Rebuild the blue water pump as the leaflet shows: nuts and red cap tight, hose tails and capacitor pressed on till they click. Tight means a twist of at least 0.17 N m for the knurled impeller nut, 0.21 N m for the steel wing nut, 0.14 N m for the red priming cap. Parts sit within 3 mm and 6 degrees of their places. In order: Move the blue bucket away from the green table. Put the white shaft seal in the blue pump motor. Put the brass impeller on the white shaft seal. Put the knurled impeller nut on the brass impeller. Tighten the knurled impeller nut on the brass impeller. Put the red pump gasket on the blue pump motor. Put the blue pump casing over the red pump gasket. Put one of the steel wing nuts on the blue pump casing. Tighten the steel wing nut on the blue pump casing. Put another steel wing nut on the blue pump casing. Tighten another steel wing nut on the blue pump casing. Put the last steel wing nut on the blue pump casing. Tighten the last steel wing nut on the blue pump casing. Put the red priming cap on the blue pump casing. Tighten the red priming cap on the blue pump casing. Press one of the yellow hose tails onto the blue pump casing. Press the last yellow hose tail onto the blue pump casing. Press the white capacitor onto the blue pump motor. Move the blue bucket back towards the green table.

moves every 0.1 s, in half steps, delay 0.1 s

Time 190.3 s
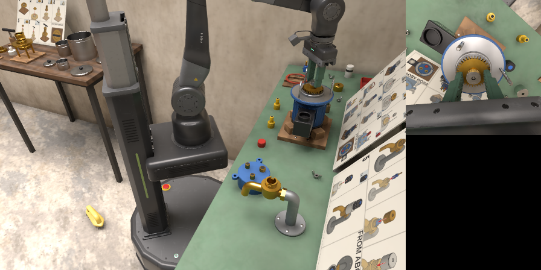C538 R583625475500600500454499589035e498532489

R500500500501388498500
R500500500501396498478
R498500499498448499500
R499500502498510499500
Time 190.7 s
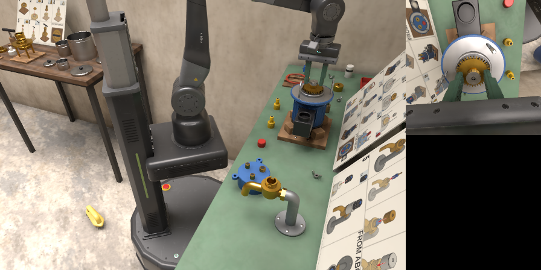C538 R583626475500600500406500533035e498532489

R499498502500564500500
R499498502500600500500
R499498502500614500500
R499498502501616498500
